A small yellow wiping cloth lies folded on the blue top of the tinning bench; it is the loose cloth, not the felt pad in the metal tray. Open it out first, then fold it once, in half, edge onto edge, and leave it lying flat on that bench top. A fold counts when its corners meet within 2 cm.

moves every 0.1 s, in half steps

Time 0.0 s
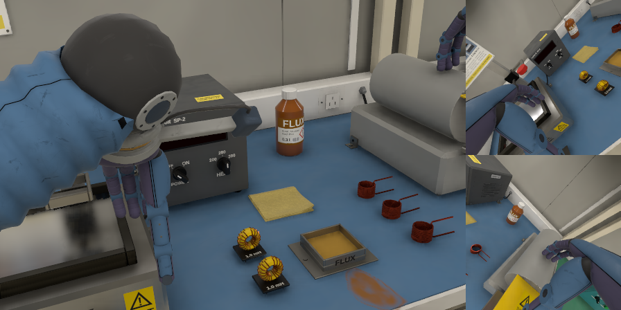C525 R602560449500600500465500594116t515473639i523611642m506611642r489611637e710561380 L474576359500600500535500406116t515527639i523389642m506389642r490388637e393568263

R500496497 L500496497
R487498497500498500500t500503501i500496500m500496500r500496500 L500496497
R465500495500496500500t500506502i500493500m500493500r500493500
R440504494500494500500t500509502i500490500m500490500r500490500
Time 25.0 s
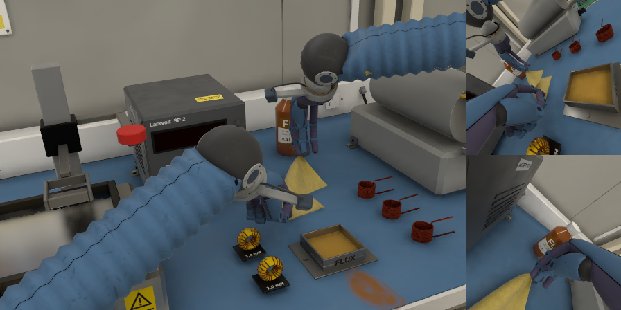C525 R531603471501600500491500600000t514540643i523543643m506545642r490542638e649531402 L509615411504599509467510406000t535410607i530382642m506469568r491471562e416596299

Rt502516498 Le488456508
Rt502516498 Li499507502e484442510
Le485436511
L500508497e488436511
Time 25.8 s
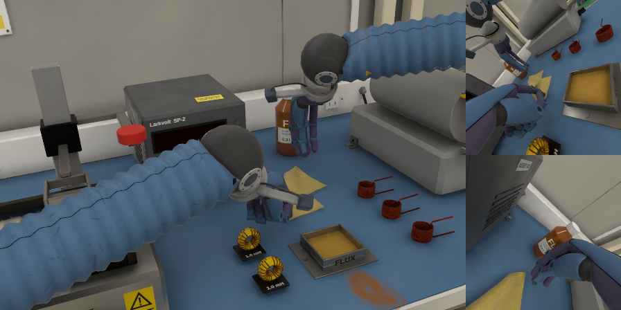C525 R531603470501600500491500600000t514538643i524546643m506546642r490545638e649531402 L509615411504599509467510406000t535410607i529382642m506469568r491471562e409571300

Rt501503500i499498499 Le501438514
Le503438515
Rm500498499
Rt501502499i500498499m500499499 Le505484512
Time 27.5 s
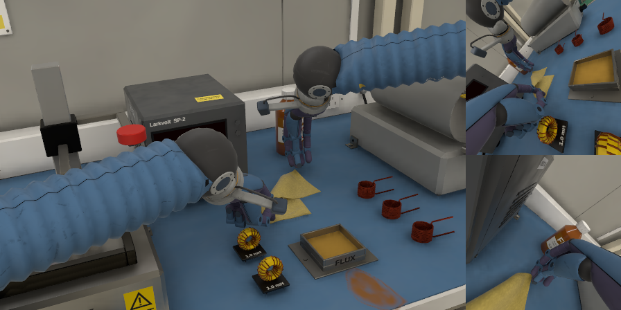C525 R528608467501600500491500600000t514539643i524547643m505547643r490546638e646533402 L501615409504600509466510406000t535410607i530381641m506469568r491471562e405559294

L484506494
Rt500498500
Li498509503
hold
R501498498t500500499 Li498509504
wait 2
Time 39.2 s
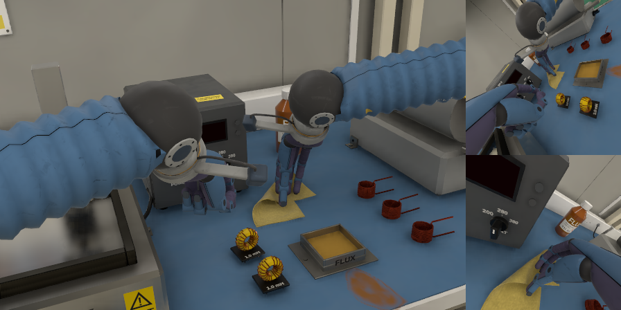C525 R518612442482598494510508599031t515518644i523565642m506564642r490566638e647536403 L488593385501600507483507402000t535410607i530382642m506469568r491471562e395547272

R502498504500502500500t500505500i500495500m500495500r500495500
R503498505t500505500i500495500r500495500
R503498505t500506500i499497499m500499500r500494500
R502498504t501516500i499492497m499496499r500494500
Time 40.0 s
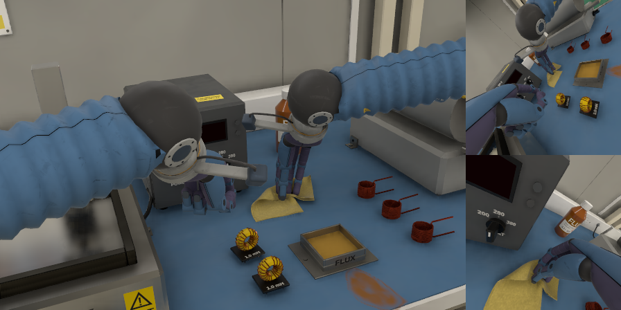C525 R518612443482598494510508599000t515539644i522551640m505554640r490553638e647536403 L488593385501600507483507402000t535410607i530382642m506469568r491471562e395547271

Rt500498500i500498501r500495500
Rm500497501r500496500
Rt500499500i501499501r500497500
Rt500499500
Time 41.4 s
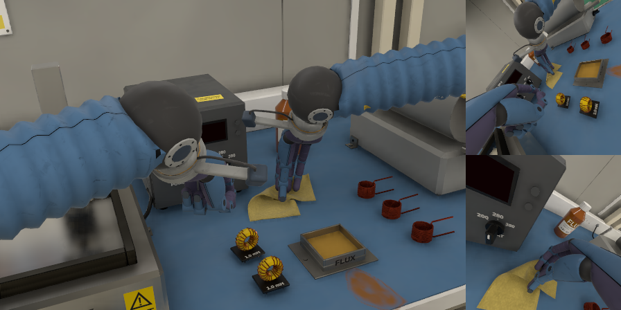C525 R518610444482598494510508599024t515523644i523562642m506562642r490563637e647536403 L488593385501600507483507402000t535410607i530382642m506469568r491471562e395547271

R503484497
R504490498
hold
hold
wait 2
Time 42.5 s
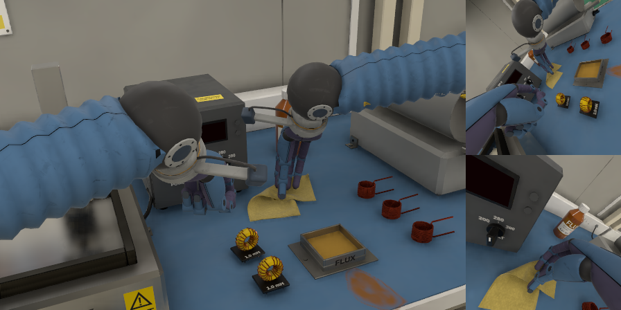C525 R518609443482598494510508599024t515523644i523562642m506562642r490563637e647535402 L488593385501600507483507402000t535410607i530382642m506469568r491471562e395547271

R506478499501494498500
R508464499503488497500
R513466500505478494500
R516480500506470492500
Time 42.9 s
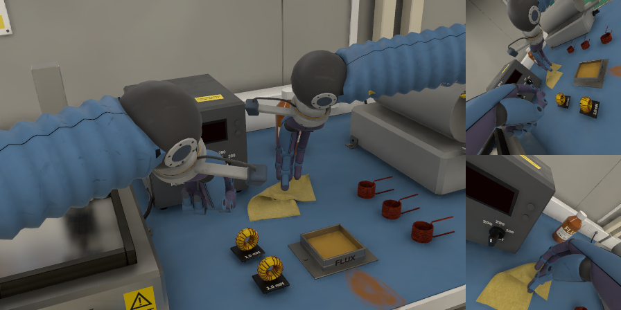C525 R519604443485599495501506600024t515523644i523562642m506562642r490563637e649532402 L488593385501600507483507402000t535410607i530382642m506469568r491471562e395547271

R518490500505468491500
R518492500506468490500
R517492501508466491500
R517494501506466492500
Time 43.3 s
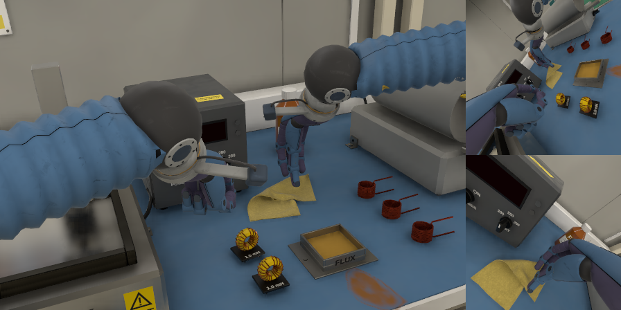C525 R523603444494600497477502597024t515523644i523562642m506562642r490563637e654530401 L488593385501600507483507402000t535410607i530382642m506469568r491471562e395547271

R518496500505468491500
R517494498506470492500
R511494499504482495500
R506496499501494498500
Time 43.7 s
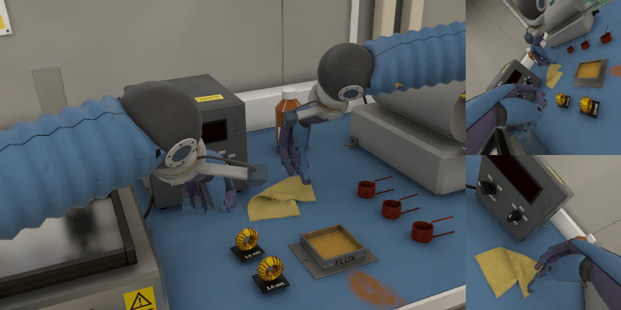C525 R526602444500600500458500591024t515523644i523562642m506562642r490563637e658530400 L488593385501600507483507402000t535410607i530382642m506469568r491471562e395547271

hold
hold
R507502498500490500500e506502499 L509502520500502500500
R511506496498478499500 L514508546498506499500
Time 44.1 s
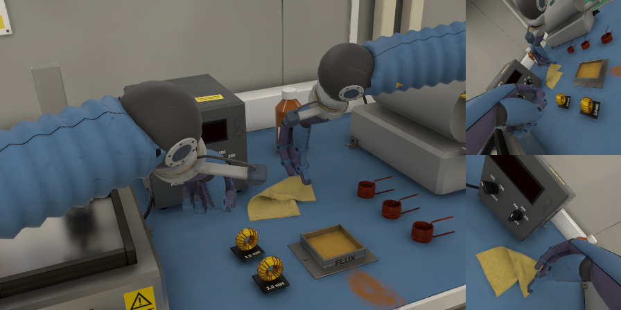C525 R527603444500600500455500589024t515523644i523562642m506562642r490563637e659530400 L488593387501600507482507402000t535410607i530382642m506469568r491471562e395547273

R514508499498472499500 L520516566497512500500e523506563
R514508499498472499500 L522518580496514502500e531504578
R515508497498474499500 L523528585496514502500e534512581
R514508496497474500500 L522540580497514500500e534524572
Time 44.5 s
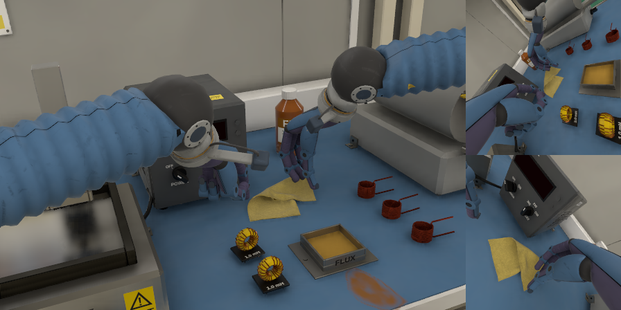C525 R529606444502600499438502578024t515523644i523562642m506562642r490563637e663532399 L492599403501600503473503404000t535410607i530382642m506469568r491471562e401549288

R511504496497474500500 L516546568500510500500e529528558
R513506497498476499500 L510552553503508500500e524532543
R508506496500486500500 L506550534e517532530
L503538518503502500500e510524516
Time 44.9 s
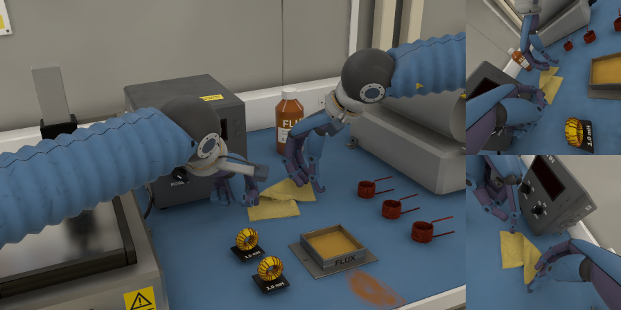C525 R531607444502600499426503567024t515523644i523562642m506562642r490563637e667533399 L495610415501600503467503406000t535410607i530382642m506469568r491471562e406554297

L502526507
L500516503
L500506500500500500500
R501498498 L501502498
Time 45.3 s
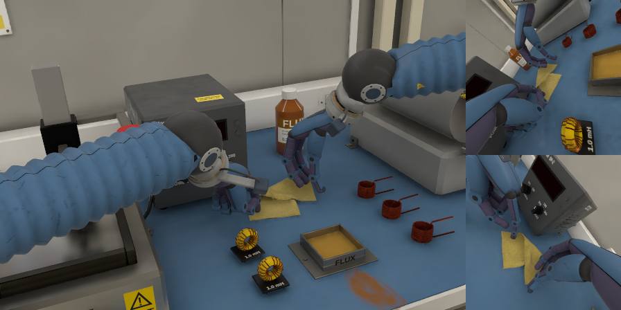C525 R531607443502600499426502567024t515523644i523562642m506562642r490563637e667534399 L495614416502600504467504406000t535410607i530381641m506469568r491471562e407556298

Li500501501
hold
R501496498 Li500502501
Li500503501
R501504498498498499500
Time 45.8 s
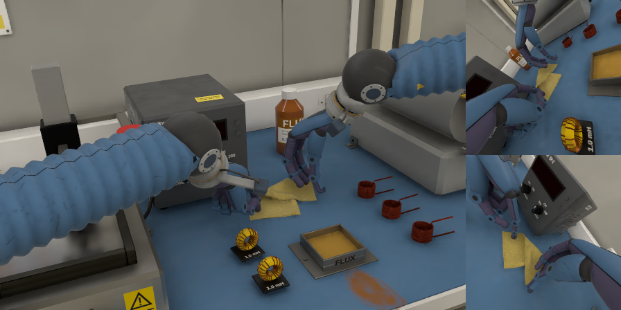C525 R532608443502600498426503567024t515523644i523562642m506562642r490563637e667534399 L495614417502600504467505406000t535410607i530380641m506469568r491471562e407557298

R498516499497498497500 Li499504502
R497522500497500497500
R499518502 Li499505502
R500510500
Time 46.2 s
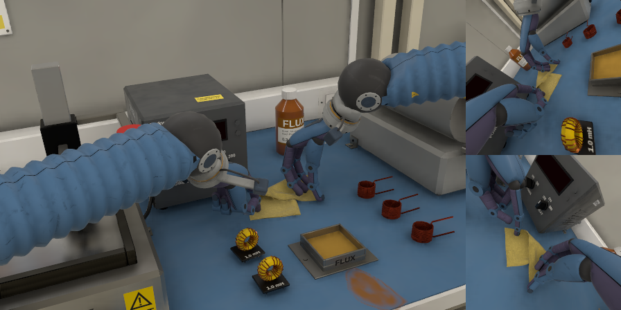C525 R531612444504600497425505566024t515523644i523562642m506562642r490563637e665536400 L495614417502600505467505406000t535410607i530380642m506469568r491471562e407557298

hold
Ri500500501
Li500505502
R501500498t499498500
Rt500503500i500498501m500498501r500497500
R500500500t500505500i500496501m500496501r500495500
Ri500496500m500496500r500495500 Li499506502
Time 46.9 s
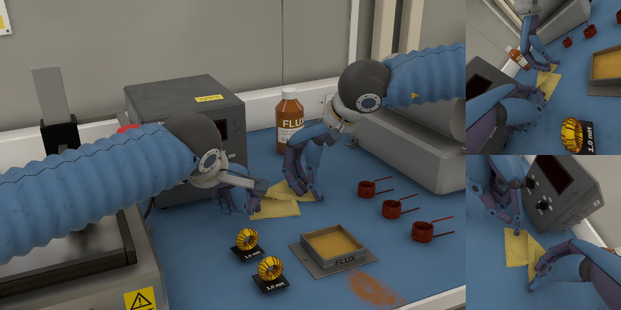C525 R531612444503600497425505567020t515524644i523558642m506560642r490560637e665536400 L495614417502600505467505406000t535410607i530381642m506469568r491471562e407557298

R500500500t500505500i500495500m500495500r500495500
R500500500t500504500i500495500m500495500r500495500
R499500502t500504499m500495500r500495500
Rt500504499i500496500m500495500r500495500
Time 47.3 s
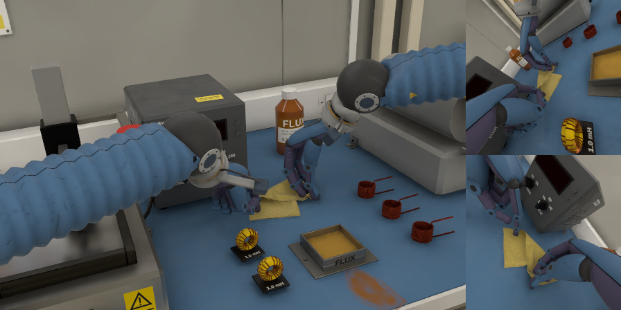C525 R530612444503600497425505567008t515529644i523552642m506553642r490554637e665536400 L495614417502600505467505406000t535410607i530382642m506469568r491471562e407557298

R498500499t500505499i500496500m500495500r500495500
R498500499t500505499i500496500m500495500r500495500 Li499506501
R499498502t500505499i500496500m500495500r500495500
Rt500501500i500496500m500495500r500495500
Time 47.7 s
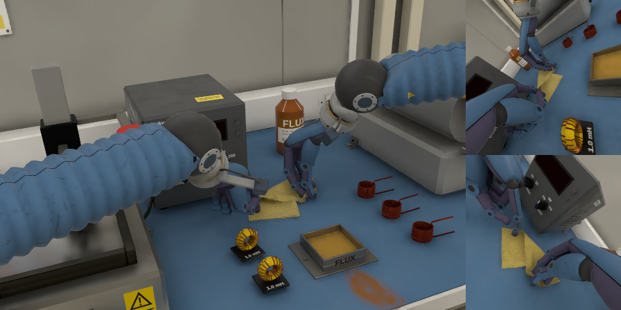C525 R530612445503600497425505567000t515534644i523548642m506548642r490547638e664536400 L495614417502600505467505406000t535410607i529383642m506469568r491471562e407557298

R500500500i500495500m500495500r500495500
R498500499i500499499m500497499r500496500 Li500503502
Rt500512499i499495497m500498498
Rt501524497i497491495m500496496
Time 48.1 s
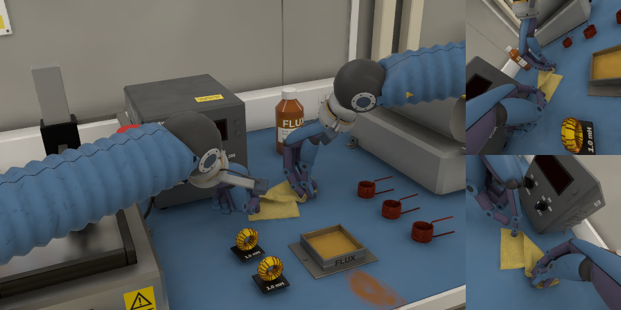C525 R530612445503600497425505567000t515533644i523547642m506545643r490542638e664536400 L495614417502600505467505406000t535410607i529383642m506469568r491471562e407557298

Rt502531495i496486493m500493495
Li500502501
hold
hold
R497486503503504503500 Li500502500
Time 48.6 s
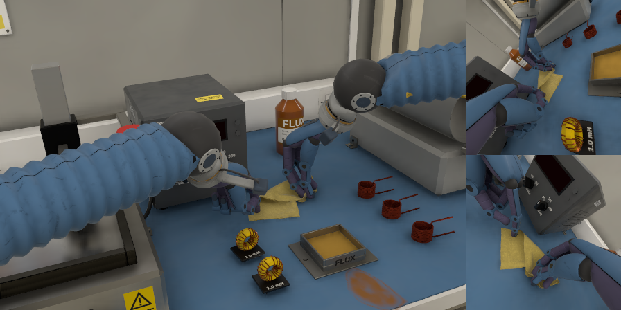C525 R529612445503600497426505567000t514535644i523547642m506547642r490542638e663536400 L495614417502600505467505406000t535410607i530383643m506469568r491471562e407557297

R494470508506508505500 Li500501500
R488462511506510505500
R486462514503510503500
R486466514502510501500
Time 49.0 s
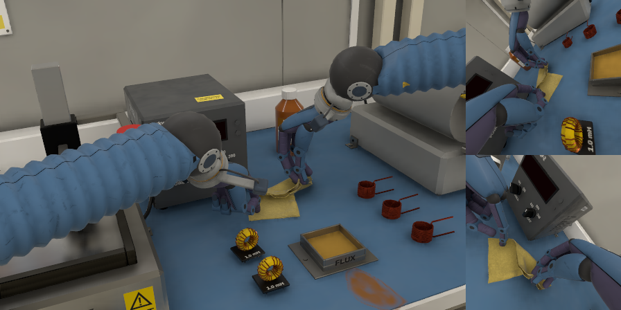C525 R527606447501600500430501571000t514535644i523547642m506547642r490542638e662534400 L495614416502600505467505406000t535410607i530382642m506469568r491471562e407557297

R487474513502508501500 Li500501501
R492484506
hold
hold
hold
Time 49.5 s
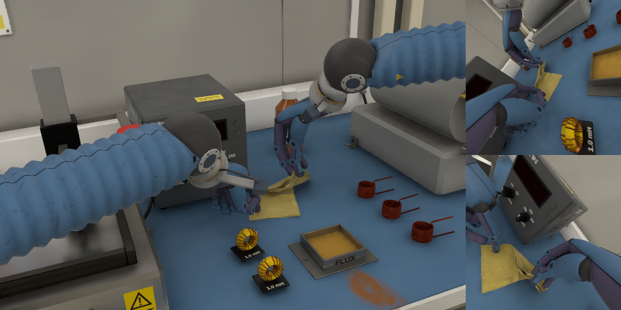C525 R525603449500600500433500574000t514535644i523547642m506547642r490542638e660533400 L495614417502600505467505406000t535410607i530381642m506469568r491471562e407557297

hold
R488494508500510500500e473494504 L505500491
R473492519500518500500 L506500484
R464492525500522500500 L505502481
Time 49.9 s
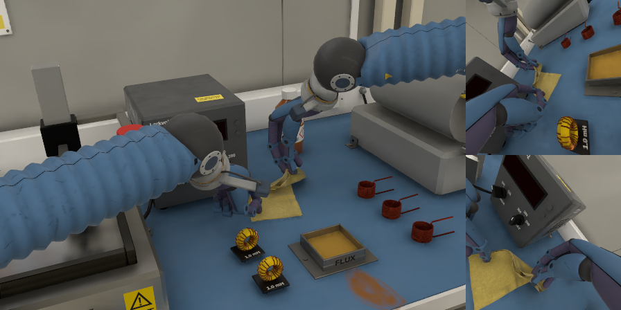C525 R521603452500600500439500579000t514535644i523547642m506547642r490542638e656531401 L496614415502600504467505406000t535410607i530380641m506469568r491471562e406557297

R464492525500522500500 L505500481i500504501
R465500523500520500500 L508500481i500505501
R468508523502520501500 L508502481
R471514523503520500500 L507502482
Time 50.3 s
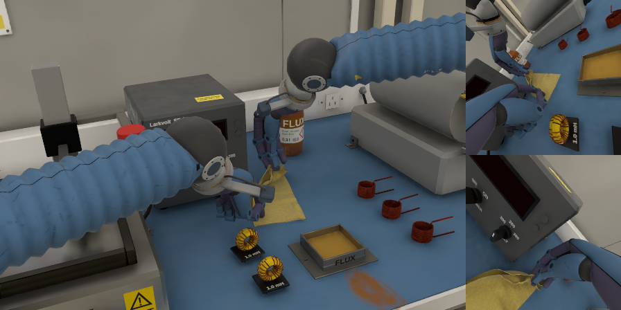C525 R514604458500600500452500588000t514536644i523547642m506547642r490542638e645531402 L497614411502600505467505406000t535410607i529381641m506469568r491471562e405557295

R471518520501518498500 L506500484i500504502
R476524514500514500500 L506500484
R485524508502508501500 L506502484e502496501
R495514503502504501500 L505502488i500505502
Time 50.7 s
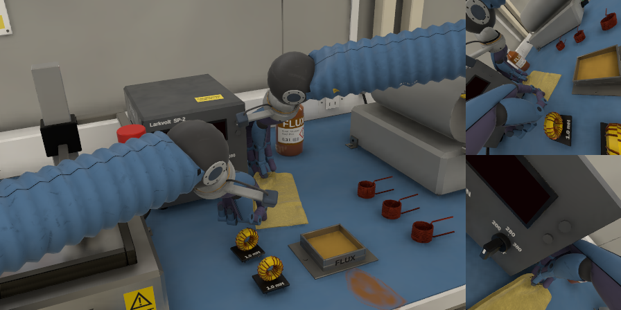C525 R509609461500600500460500592000t514536644i523547642m506547642r490542638e636534403 L498614409502600505467505406000t535410607i529380641m506469568r491471562e405557294

hold
Li500506502
hold
R501498498i497486493
R502500501t502518498i498493496m500497498r500505500 Li500507502
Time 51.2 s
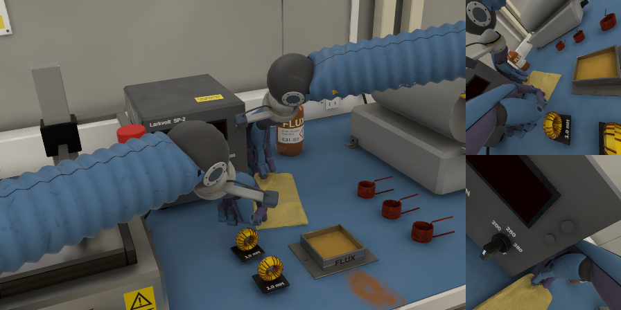C525 R509609461500600500461500592000t515536644i523547642m506547642r490542638e636534403 L498614409502600505467505406000t535410607i529381641m506469568r491471562e405556294

R500502503t501499501i499506499m500508499r500512500
R502502504t500486501i499515500m500513499r500516500
Rt500481500i499515500m500514499r500511499
R503496503m500509501r500510500
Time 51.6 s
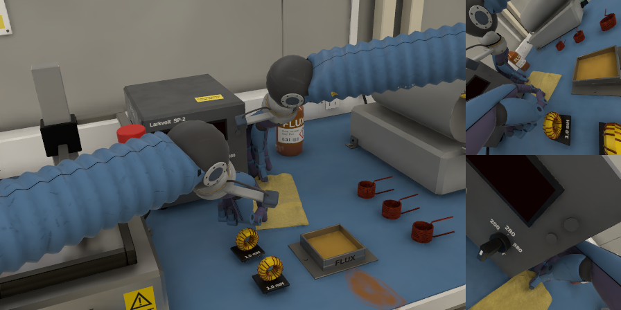C525 R509610462500600500461500592020t515525645i523560642m506559641r490557637e636534403 L498614409502600505467505406000t535410607i530382642m506469568r491471562e405556294

R503492503t500495500i500503500r500507500
R505484504
R506476502 Li500506503
R509468502
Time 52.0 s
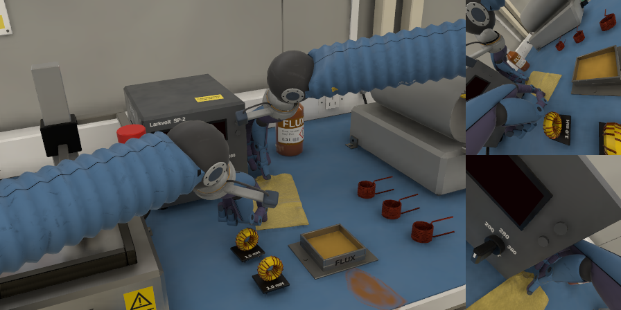C525 R509608463500600500461500592028t515520645i523563642m506563642r490564637e636533403 L498614409502600505467505406000t535410607i530382642m506469568r491471562e405556294

R509466502
R509472502
R507480501
hold
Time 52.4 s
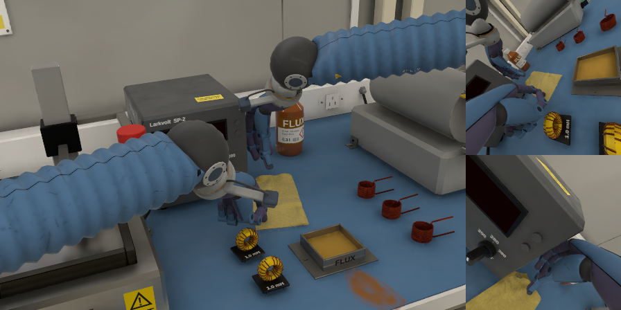C525 R510603463500600500461500592028t515520645i523563642m506563642r490564637e637531402 L498614409503600505467506406000t535410607i530382643m506469568r491471562e404557294

Li500505501
hold
hold
R508502499500512500500
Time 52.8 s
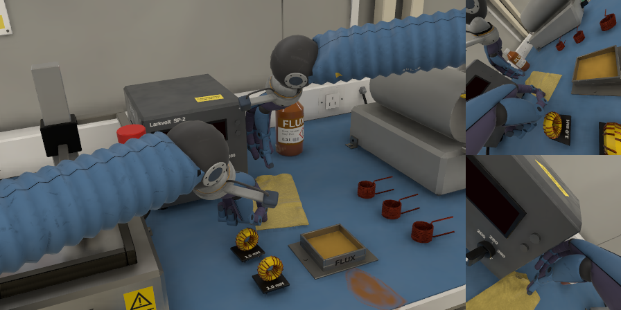C525 R511603463500600500462500592028t515520645i523563642m506563642r490564637e638531402 L498614409503600505467505406000t535410607i530382642m506469568r491471562e404557294

R514510499502522501500 Li499505502
R516514500502526501500
R516514500500526500500
R514512499501526498500
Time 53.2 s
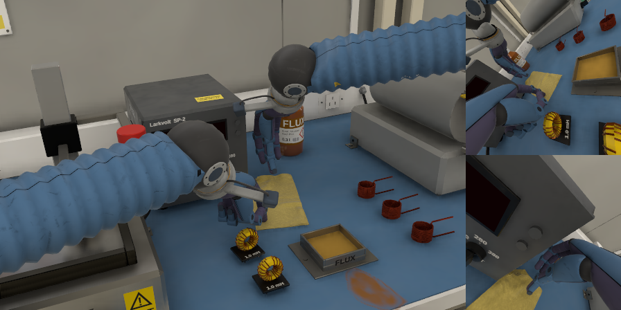C525 R514606463500600501480499598028t515520645i523563642m506563642r490564637e637531403 L498614409502600505467505406000t535410607i529382642m506469568r491471562e404557294

R514512499503524500500
R511506499502516501500
R506500499500506500500
hold
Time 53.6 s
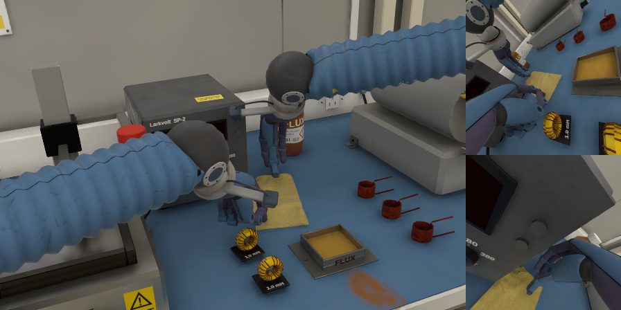C525 R515608463500600502489498599028t515520645i523563642m506563642r490564637e636532403 L498614409503600505467505406000t535410607i529382642m506469568r491471562e404557294

Li500504501
R501496498500498500500
R500498497501488496500
R500498497504476493500
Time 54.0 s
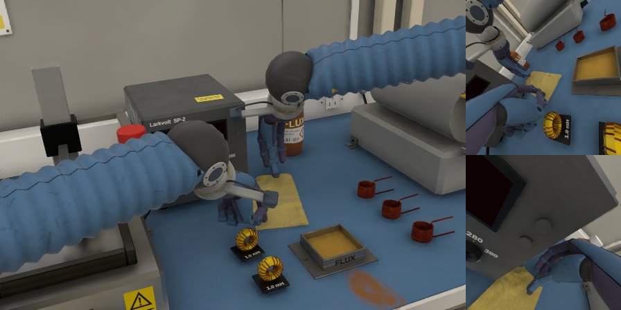C525 R515608463502600502483498599028t515520645i523563642m506563642r490564637e635532403 L498614409502600505467505406000t535410607i530382642m506469568r491471562e405557294

R497498497503472490500
R497500497503470490500
R495500496503470490500
R498502496502472491500 Li499504502
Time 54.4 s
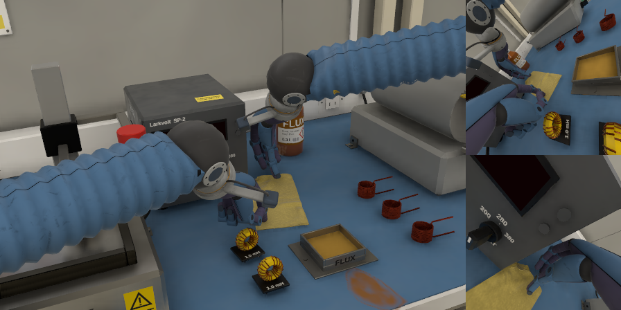C525 R514608463508599506464498593028t515520645i523563642m506563642r490564637e636531402 L498614409502600505467505406000t535410607i530382642m506469568r491471562e405557294

R499506494502478494500
R502514494502484494500
R503516497
R503514497500498500500 Li500504502
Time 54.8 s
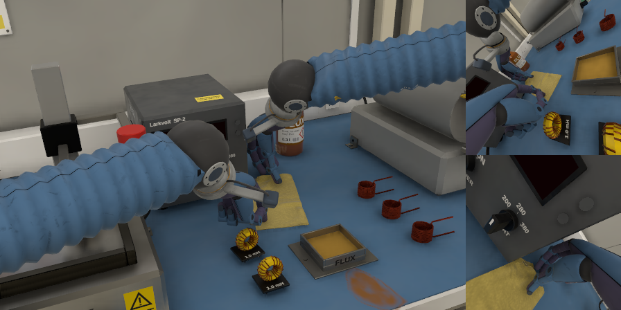C525 R514612462512599508453499588028t515520645i523563642m506563642r490564637e636532403 L498614409503600505467505406000t535410607i529382642m506469568r491471562e404557294

R503508497
hold
Li500504501
hold
Rt501501500i500499500m500498500r500499500
R503500497505500494500t501505500i500496500m500495500r500495500
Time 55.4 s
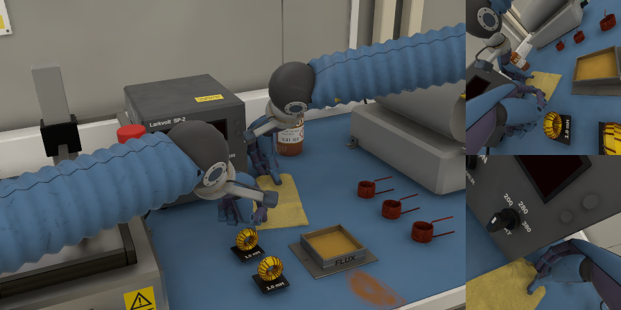C525 R514612462512599508453499588027t514520644i523562642m506562642r490563637e636533403 L498614409503600505467505406000t535410607i530382642m506469568r491471562e405557294

R502500494509500489500i500496500m500495500e473490498
R502500491506500492500t500505500i500496500m500495500r500495500
R504500493t500505500i500495500m500495500r500495500
R506500492t500505500m500495500r500495500
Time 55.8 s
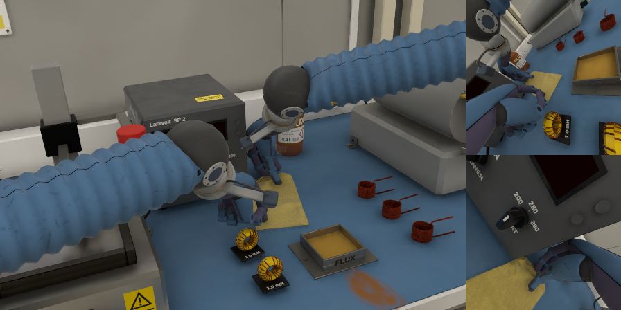C525 R514612461517598512453498588015t514526644i523556642m506555642r490556637e634530402 L498614409503600505467505406000t535410607i530382642m506469568r491471562e405556294

Rt501505500i500495500m500495500r500495500
R505500494t501504500i500495500m500494500r500495500 Li500503501
R505500494t501504500i500495500m500494500r500495500
R505500494t500504499i500495500m500494499r500495500
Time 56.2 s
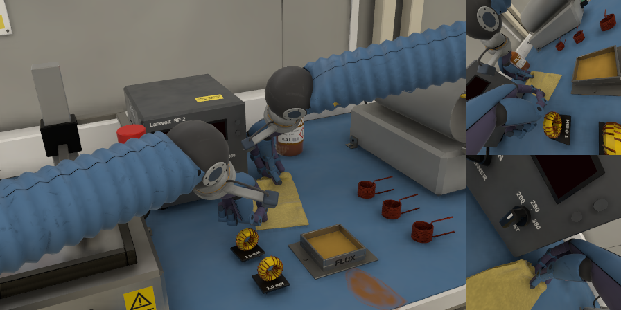C525 R515612460517598512453498588004t515531644i523551642m506548643r490550637e634530402 L498614409502600505467505406000t535410607i530382642m506469568r491471562e405556294

R505500494t500504499i500495500m500494499r500495500
R505500494t500505499i500495500m500495500r500495500
Rt500501500i500495500m500495500r500495500
R504500495i500494500r500496500
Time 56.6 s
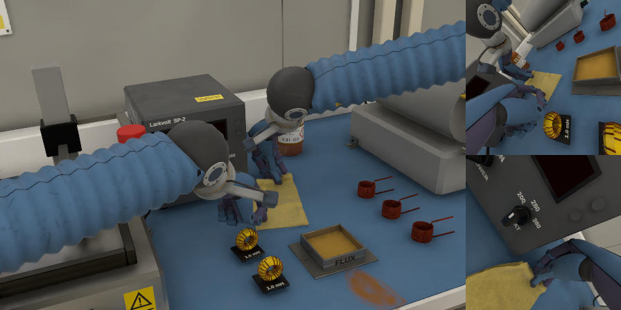C525 R515612459517598512453497588000t515532644i523546643m506545644r489544637e635530402 L498614408502600505467505406000t535410607i530382642m506469568r491471562e405556294

R503502497501500498500m500497498
Rt501512499i498495497m499496497
R503502497500500500500t502524497i497491494m499493495 Li499503501
Rt503532495i496487492m499491495
